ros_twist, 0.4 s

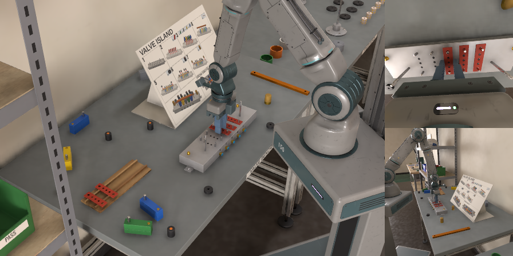R 258 -310 50, 0 0 -100, -82 -58 0, 21. Base. Camera 859 969 1148, -29 -73 -62, -93 36 0

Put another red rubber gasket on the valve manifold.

twist: {linear: {x: -0.001, y: 0.001, z: -0.011}, angular: {x: 0.00, y: 0.00, z: 0.00}}
gripper: {position: 0.000}
cmd_vel: {linear: {x: 0.000, y: 0.000}, angular: {z: 0.000}}
